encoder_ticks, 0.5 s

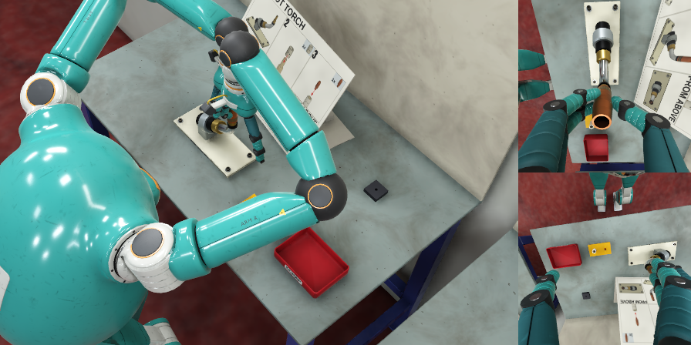R joints 125 53 -48 109 120 -115 5, 363 -79 1132, 0 0 -100, 0 100 0, 126, tips 0 -75 146, 12 74 147, -12 74 147. L joints 133 58 -88 106 -66 85 75, 448 80 1006, -1 0 -100, 100 0 -1, 14, tips 0 16 144, 12 -14 146, -12 -16 146. Torso joints 407. Base. Camera -132 -826 2233, 35 47 -81, 82 -57 2
3467,2646,1506,3287,3415,740,2109,126,0,-75,146,12,74,147,-12,74,147,3565,2711,1050,3259,1301,3019,2896,14,0,16,144,12,-14,146,-12,-16,146,407,0,0,2048

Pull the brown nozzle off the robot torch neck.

3467,2646,1506,3287,3415,740,2109,126,0,-75,146,12,74,147,-12,74,147,3572,2711,1055,3254,1308,3028,2893,0,0,-14,127,12,11,134,-12,11,133,406,0,0,2048
